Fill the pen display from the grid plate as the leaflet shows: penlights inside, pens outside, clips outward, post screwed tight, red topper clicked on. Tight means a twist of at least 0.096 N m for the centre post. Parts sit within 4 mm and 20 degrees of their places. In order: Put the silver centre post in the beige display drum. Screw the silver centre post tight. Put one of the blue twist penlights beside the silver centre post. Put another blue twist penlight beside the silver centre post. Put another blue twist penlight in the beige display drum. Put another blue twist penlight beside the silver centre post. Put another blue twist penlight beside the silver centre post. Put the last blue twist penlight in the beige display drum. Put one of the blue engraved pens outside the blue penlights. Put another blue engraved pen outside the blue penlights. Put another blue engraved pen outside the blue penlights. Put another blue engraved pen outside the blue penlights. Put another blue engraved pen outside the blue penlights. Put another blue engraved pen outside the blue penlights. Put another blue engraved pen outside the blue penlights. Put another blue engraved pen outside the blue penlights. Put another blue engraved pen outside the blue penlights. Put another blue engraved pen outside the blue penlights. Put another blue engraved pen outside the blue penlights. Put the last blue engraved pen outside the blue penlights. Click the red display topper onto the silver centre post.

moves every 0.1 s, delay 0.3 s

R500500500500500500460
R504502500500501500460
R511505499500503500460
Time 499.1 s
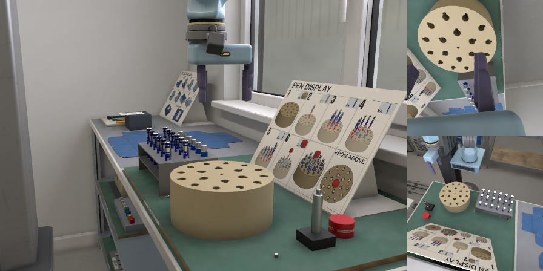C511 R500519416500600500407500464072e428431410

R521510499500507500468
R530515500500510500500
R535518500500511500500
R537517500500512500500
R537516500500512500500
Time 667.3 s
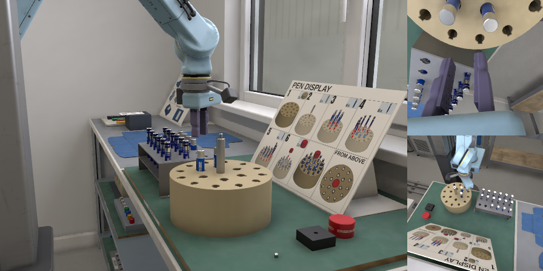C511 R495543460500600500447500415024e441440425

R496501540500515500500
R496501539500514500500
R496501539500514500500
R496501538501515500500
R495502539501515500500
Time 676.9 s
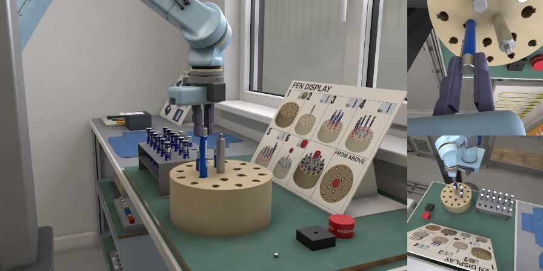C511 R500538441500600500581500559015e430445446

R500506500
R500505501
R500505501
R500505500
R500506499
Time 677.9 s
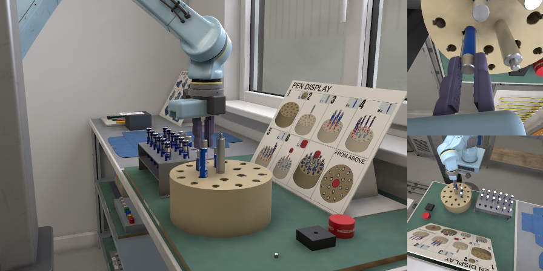C511 R500545441500600500581500559015e433448448

R500505500
R500506500
R499506500
R500505500
R500505500
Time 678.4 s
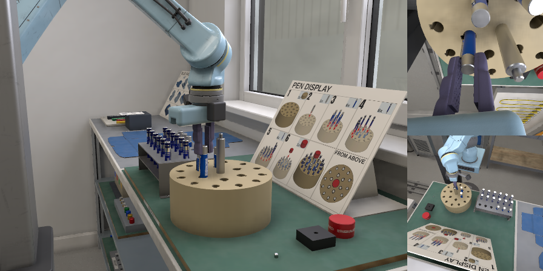C511 R500548441500600500581500559015e435449449

R500506500
R500506500
R500505500
R500503500
R500502500
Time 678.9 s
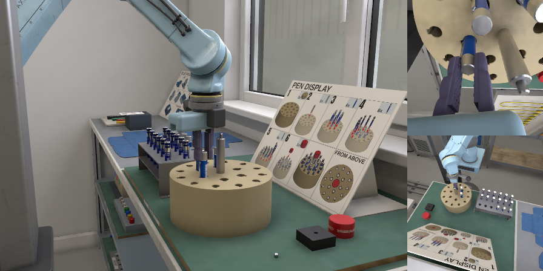C511 R500551441500600500581500559015e436450450

R500500500
hold
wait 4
R500500500500500500514
R501500500500500500509
hold
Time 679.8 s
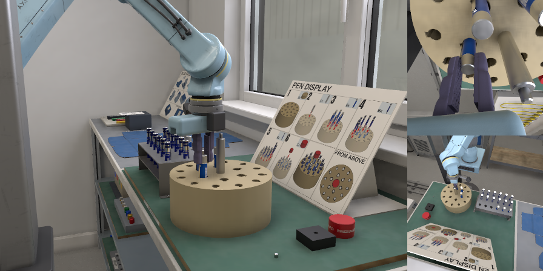C511 R500552441500600500581500559015e437451451

R500500500
hold
R501499501
hold
R501500501
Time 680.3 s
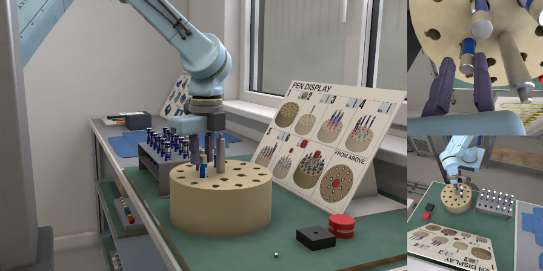C511 R500552441500600500581500559024e437451451

hold
hold
hold
R500492500
R500483500
R499471503500499500500
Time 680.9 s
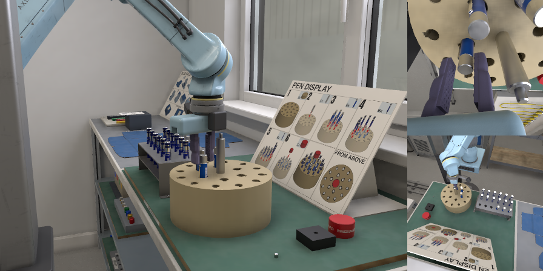C511 R501552441500600500581500559024e437451451

R499465508500497500500
R497470519500491500500
R494480530500486500500
R493491538500483500500
R493498539500482500500
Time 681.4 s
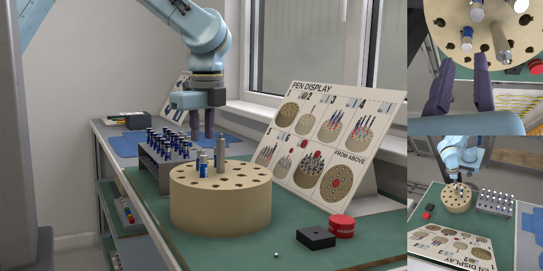C511 R500539443500600501579499562024e431446447

R493501540500481500500
R493501539500481500500
R493501540500481500500
R494502541500482500500
R494502540500481500500
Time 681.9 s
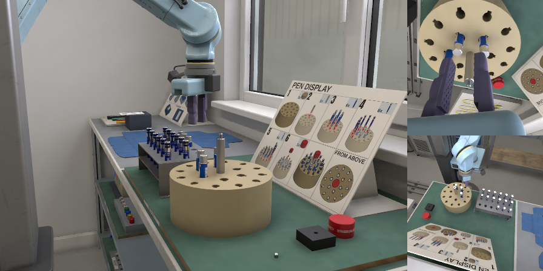C511 R497535464500600500554500584024e426446449

R493501539500481500500
R492501540501481500500
R493501541501481500500
R494502540500482500500
R493502540500482500500
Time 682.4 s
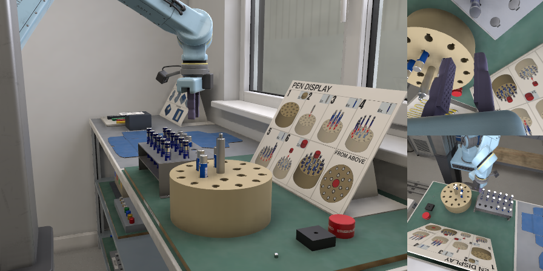C511 R493536486500600500521500598024e426450455

R492501540500481500500
R493501539501481500500
R494506538501482500500
R494512536500484500500
R496524524500489499500
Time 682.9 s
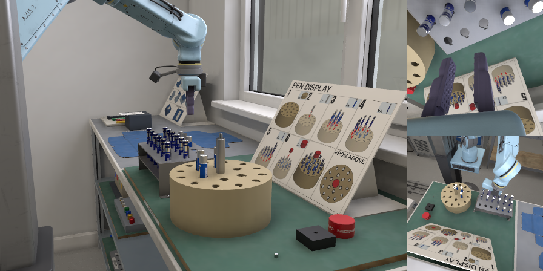C511 R489537508500600500485500599024e427457463

R498533511501494499500
R500531504
R500522501
R500511500500500500500
hold
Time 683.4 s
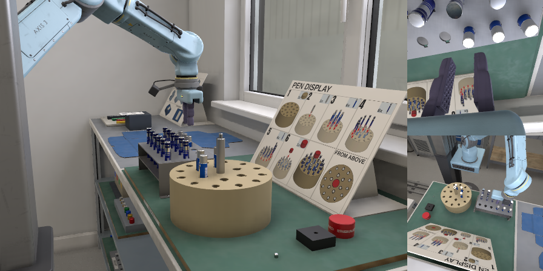C511 R487548521500600500464500593024e430466470

hold
hold
R500502499
R500505499
R500509500
R500512500
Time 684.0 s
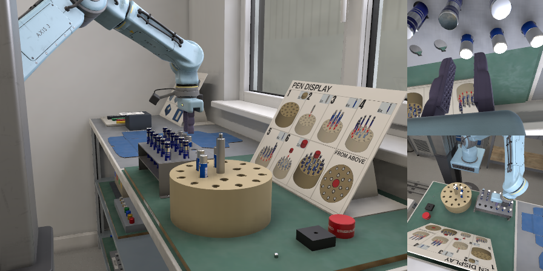C511 R487552521500600500464500593024e431469472

R500513500
R500512499
R500510499
R501507498
hold
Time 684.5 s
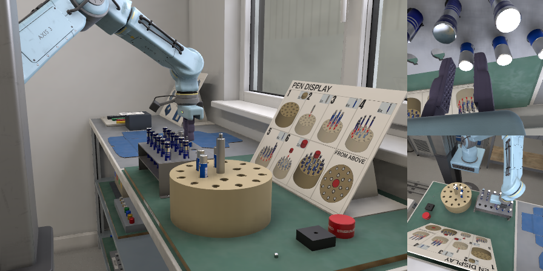C511 R487558521500600500464500593024e431471473

hold
hold
R500500500500500500487
hold
hold
hold
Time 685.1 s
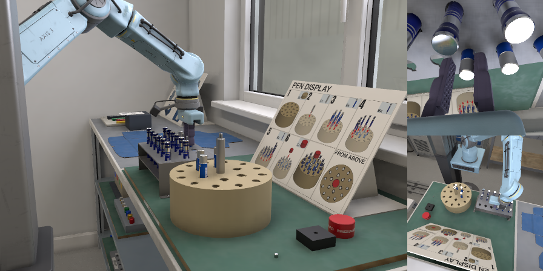C511 R487560521500600500464500593024e432472474

hold
R500500500500500500495
R500500500500500500504
hold
hold
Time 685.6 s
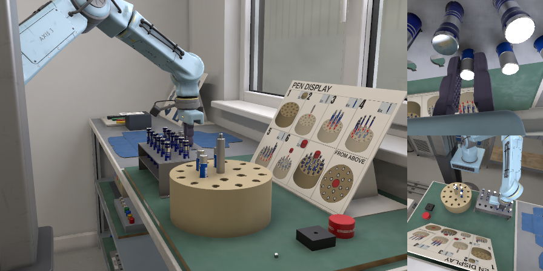C511 R488560520500600500464500593015e432472474

R500492500
R500483500
R500471500
R500462501
R500457500
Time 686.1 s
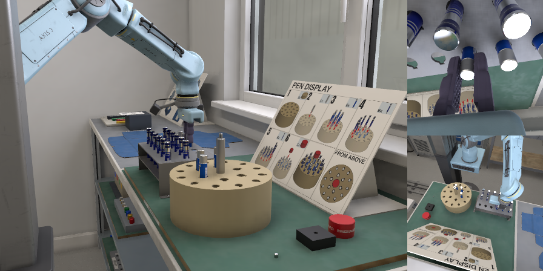C511 R488558521500600500464500593015e432471473

R500457500
R500457499500501501500
R500458497500502501500
R502458493500504500500
R503460489500507500500
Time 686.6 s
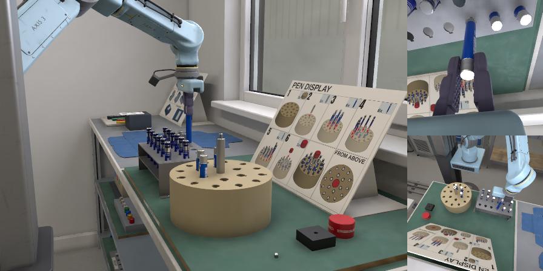C511 R487537521500600500464500593015e430463468

R505464482500511500500
R507471476499514500500
R508480472500517500500e494487488
R508489470500518500500
R508496470500518500500
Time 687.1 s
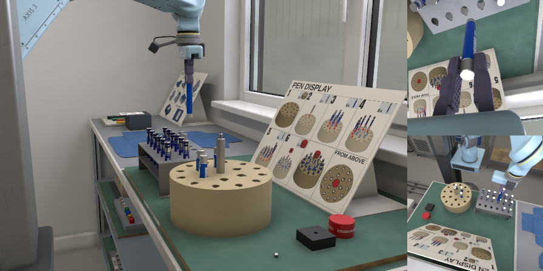C511 R489516514500600500477500597015e428456461

R510499470500519500500
R509500470500518501500
R508500470499518500500
R508500469499519500500
R508500470500519500500
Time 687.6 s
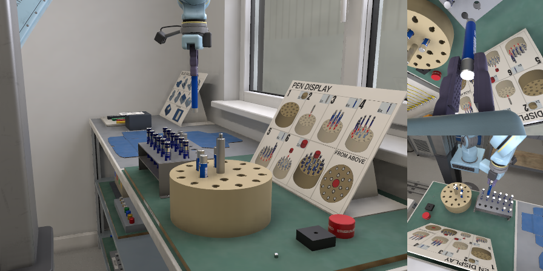C511 R493511499500600501508499600015e425449455

R509500470500518500500
R509500470500518500500
R509500470500519500500
R508500469500519500500
R508500470499518500500
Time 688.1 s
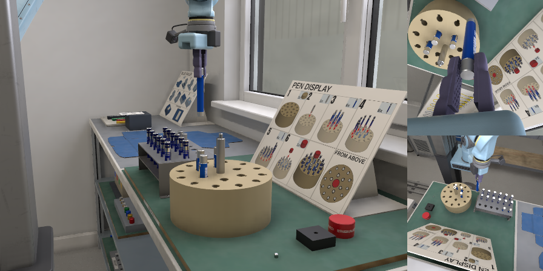C511 R498512481500600500545500589015e424446450

R508500471499518500500
R509500470500519500500
R509499470500518500500
R508500470500518500500
R508500470500518500500
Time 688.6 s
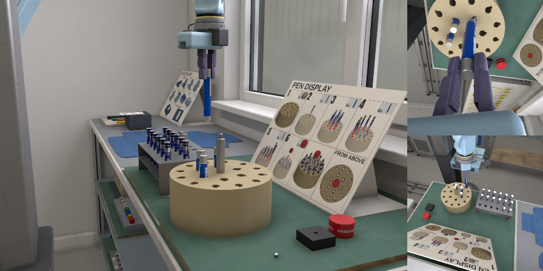C511 R503512465500600500574500568015e425443446

R508500469500518500500
R508500469500518500500
R508501469500519500500
R508505470500518500500e509505503
R507517476500515500500
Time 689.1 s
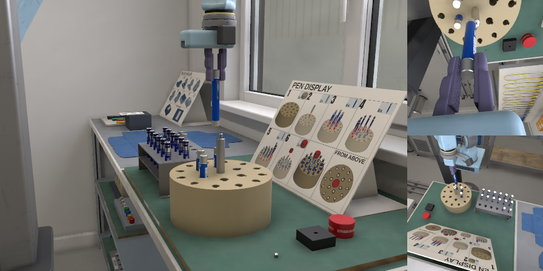C511 R507512448500600500592500539015e427443443

R505531483500511500500
R503538491499506500500
R501539497
R500532501500500500500
R500521501
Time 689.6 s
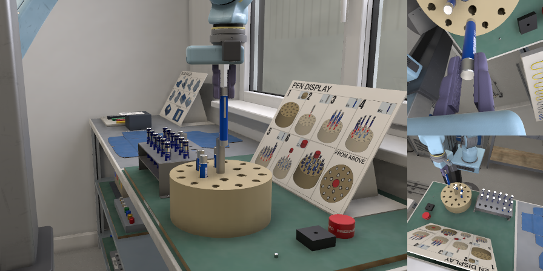C511 R511521435500600500599500512015e433446446

R500510500
R500503500
hold
hold
hold
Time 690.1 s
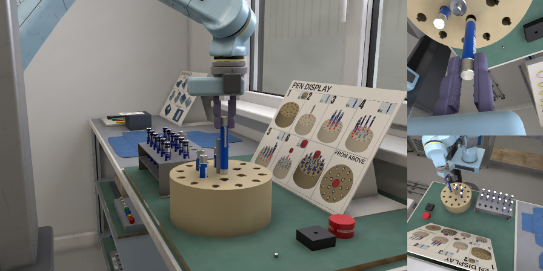C511 R511534435500600500599500511015e437451450

R500502500
R500504501
R500505501
R500505500
R500505500
R500504500
R500503500
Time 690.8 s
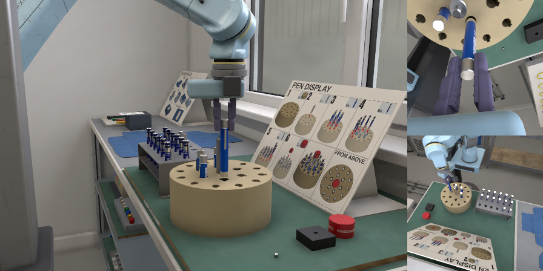C511 R511535435500600500599500512015e438451451

R500503500
R500504500
R500505500
R500505500
R500505500
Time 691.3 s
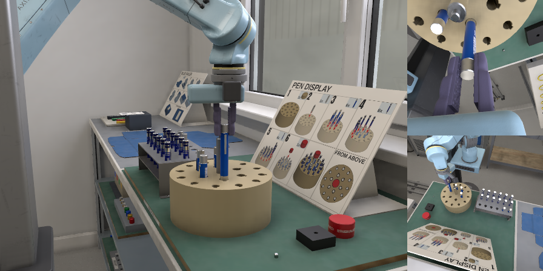C511 R511537435500600500599500512015e438452451

R500505500
R500506500
R500506500
R500505500
R500505500
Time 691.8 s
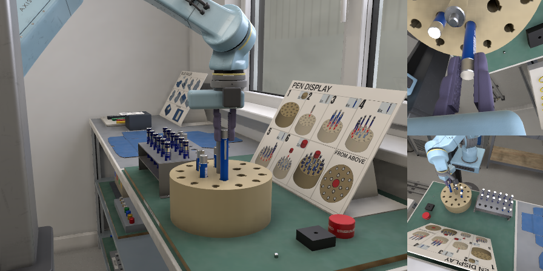C511 R511540435500600500599500512015e439453452

R500506500
R500506500
R500505499
R500505499
R500505500
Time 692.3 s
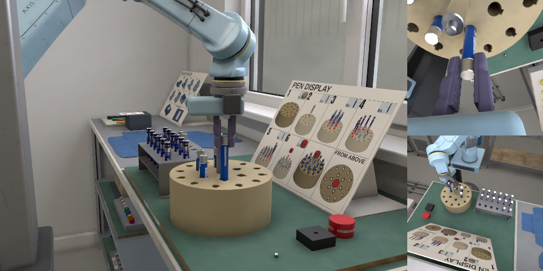C511 R511544435500600500599500512015e441455453

R500505501
R500506500
R500506500
R500506500
R500505500
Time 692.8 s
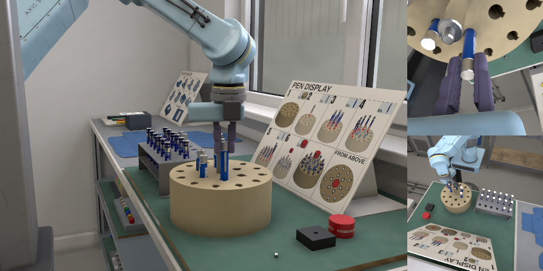C511 R511546435500600500599500512015e442456454

R500505500
R500505500
R500506500
R500506500
R500506500
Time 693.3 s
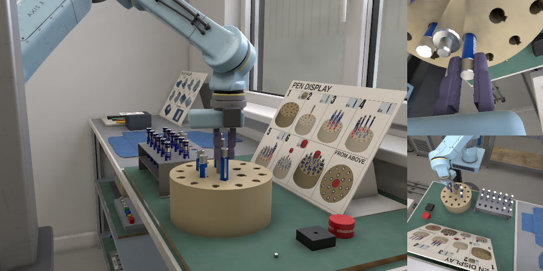C511 R511550435500600500599500512015e443457454

R500505500
R500505500
R500504500
R500503500
hold
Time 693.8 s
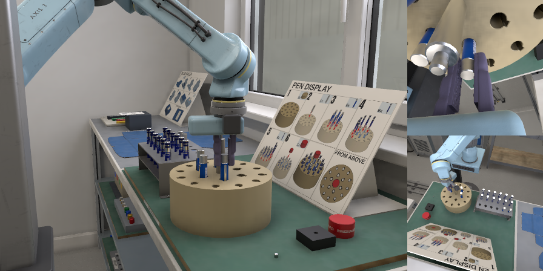C511 R511553435500600500599500512015e444459455

R500500500
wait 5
R500500500500500500514
R500500500500500500509
hold
hold
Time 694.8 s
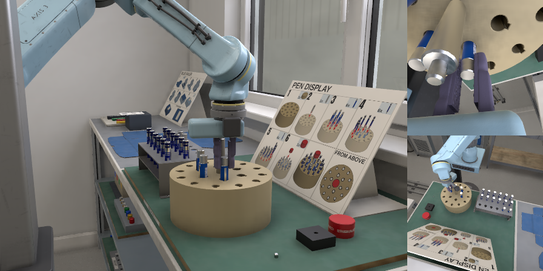C511 R511554435500600500599500512015e445460456

hold
R501499500
R502499500
hold
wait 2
R500492500
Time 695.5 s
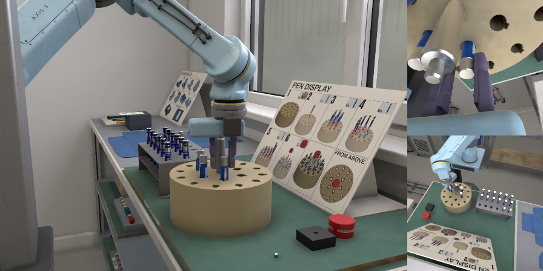C511 R511554435500600500599500512024e445460455

R500483501
R499472502500499500500
R498465506500497500500
R495466515500492500500
R492474525500486500500
